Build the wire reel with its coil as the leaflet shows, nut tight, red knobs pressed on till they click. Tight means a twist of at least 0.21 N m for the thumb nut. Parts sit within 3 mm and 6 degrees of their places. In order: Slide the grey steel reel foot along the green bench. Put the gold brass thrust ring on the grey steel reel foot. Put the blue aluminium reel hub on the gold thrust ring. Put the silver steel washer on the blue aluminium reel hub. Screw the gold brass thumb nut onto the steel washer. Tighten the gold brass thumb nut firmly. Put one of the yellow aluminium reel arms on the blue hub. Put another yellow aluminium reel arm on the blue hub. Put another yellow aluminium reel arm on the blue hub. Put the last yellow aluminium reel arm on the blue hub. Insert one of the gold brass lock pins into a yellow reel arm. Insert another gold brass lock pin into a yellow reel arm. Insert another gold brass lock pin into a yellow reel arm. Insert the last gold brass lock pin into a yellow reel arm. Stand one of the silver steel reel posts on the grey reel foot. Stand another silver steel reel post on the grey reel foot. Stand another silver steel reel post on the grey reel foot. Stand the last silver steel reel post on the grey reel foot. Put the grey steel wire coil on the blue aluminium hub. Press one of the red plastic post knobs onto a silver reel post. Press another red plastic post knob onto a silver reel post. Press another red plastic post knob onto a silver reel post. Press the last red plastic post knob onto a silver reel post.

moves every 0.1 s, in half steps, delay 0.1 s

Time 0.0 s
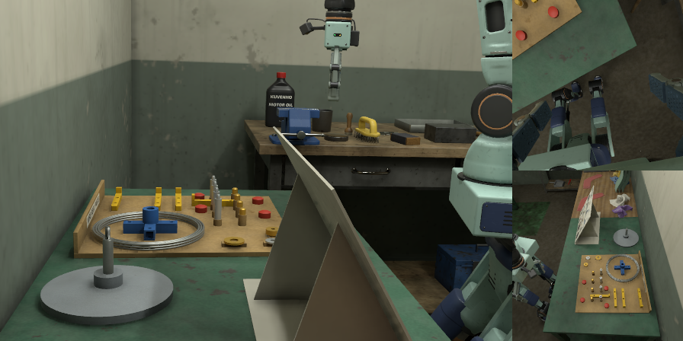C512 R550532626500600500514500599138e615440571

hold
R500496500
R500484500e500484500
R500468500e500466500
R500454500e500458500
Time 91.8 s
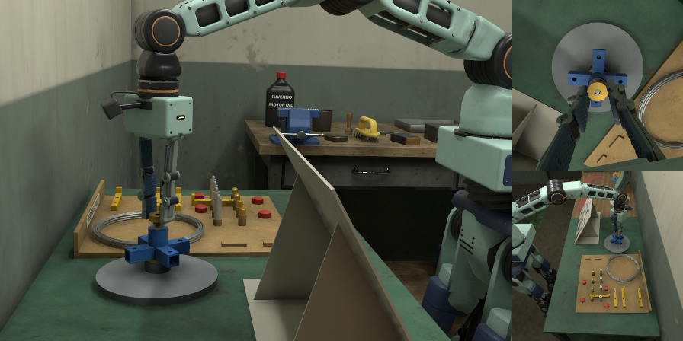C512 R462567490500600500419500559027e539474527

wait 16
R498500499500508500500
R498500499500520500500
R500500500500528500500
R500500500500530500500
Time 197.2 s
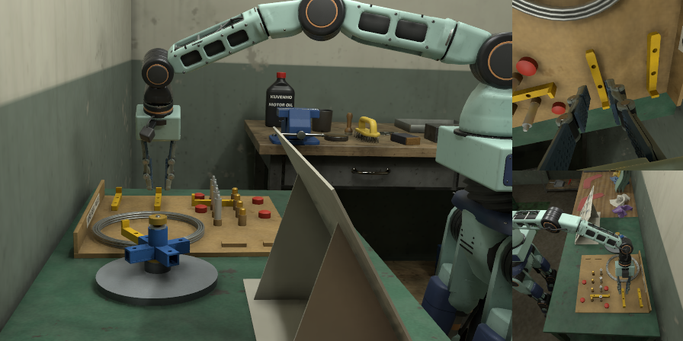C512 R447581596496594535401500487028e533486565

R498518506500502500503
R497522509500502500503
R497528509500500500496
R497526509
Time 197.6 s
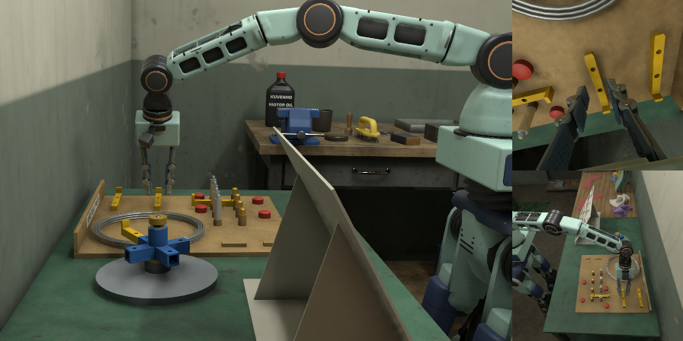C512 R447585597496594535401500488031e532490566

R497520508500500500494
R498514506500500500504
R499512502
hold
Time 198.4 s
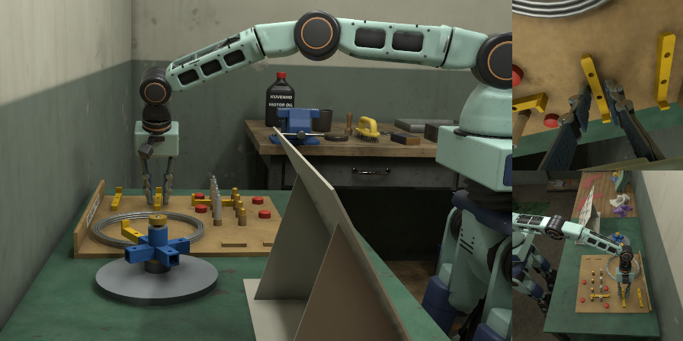C512 R446590599496594535401501488022e531496566

hold
hold
hold
hold
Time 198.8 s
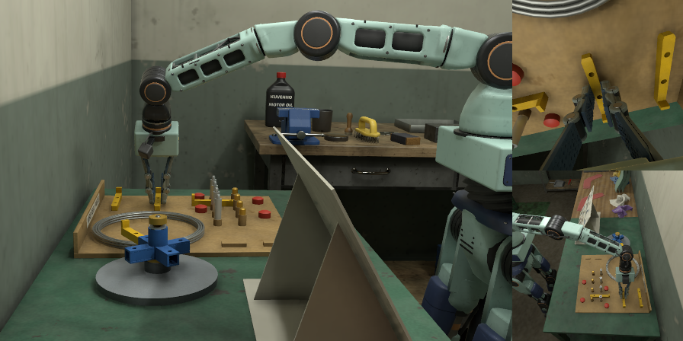C512 R446590599496594535401501488013e531496566

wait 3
R500494500
R501486498
R503476497500502500500
R506470496
R506464494500502500500
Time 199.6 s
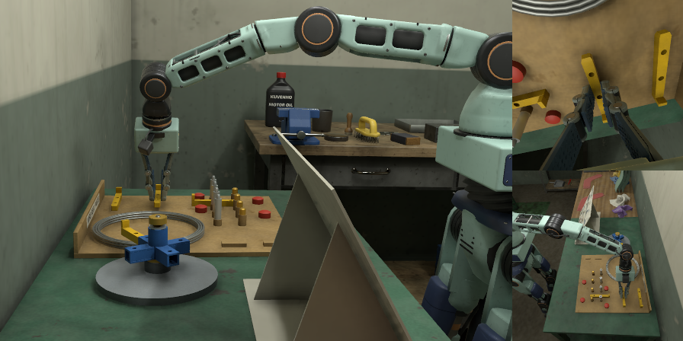C512 R446587599496594535401500489013e532493566

R506456494500504500500
R508450490500506500500
R512448485500508500500
R515456474501510498500
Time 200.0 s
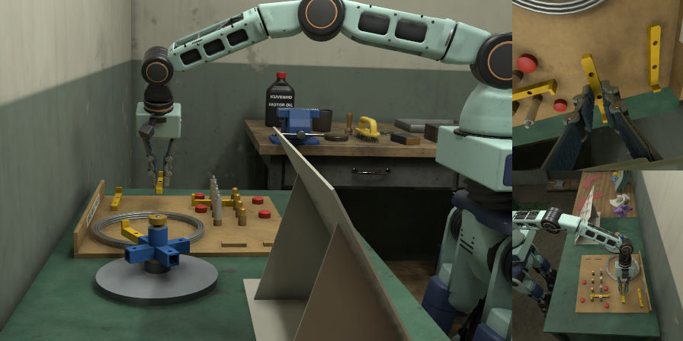C512 R448578597497594535400500491013e533485566

R519468462501512498500
R523482451500516500500
R528488444500520500500
R531492441501520498500
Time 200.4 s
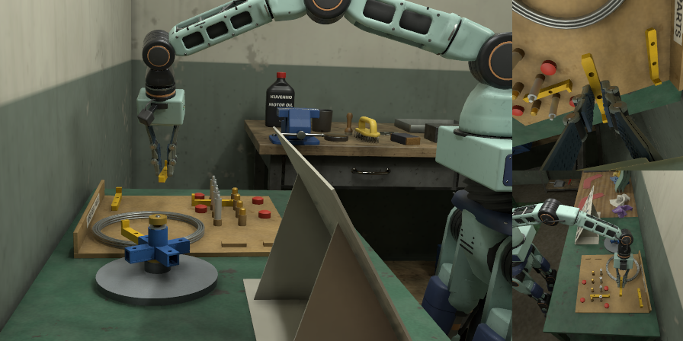C512 R452571589500594535400500501013e535476562

R530496438501520498500
R528496438500520500500
R528494438498520499500
R529494440498520499500
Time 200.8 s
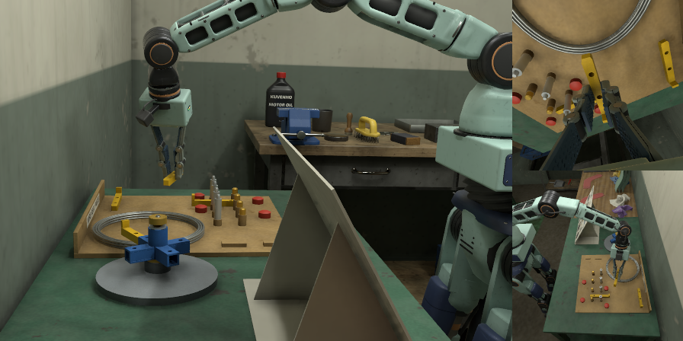C512 R458569576505593535401500516013e536471554

R529494440500520500500
R529494440501520498500
R529494440499520497500
R527494440498520499500
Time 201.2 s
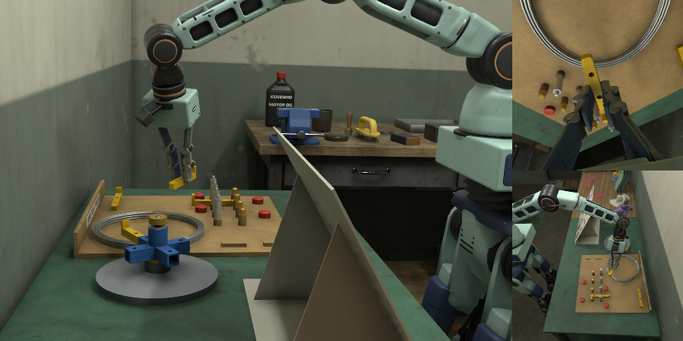C512 R464568563511593534405500531013e537468548

R529494440500520500500
R528496438500520500500
R527498440500520500500
R527502440499520497500
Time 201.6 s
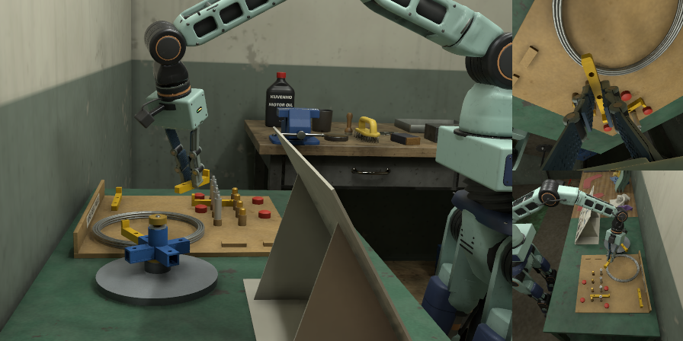C512 R470567549515594532411500545013e539466542

R525504439499520497500
R526508437500520500500
R528512438500520500500
R528512438500520500500
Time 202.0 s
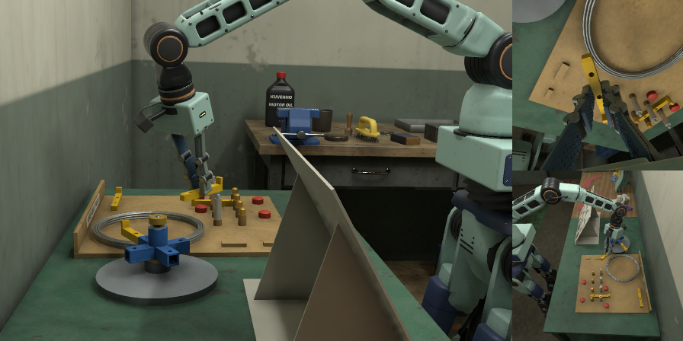C512 R476568536520593529418500558013e540466536

R525512439500520500500
R527512440498520499500
R526512441498520499500
R524514443500520500500e500512483
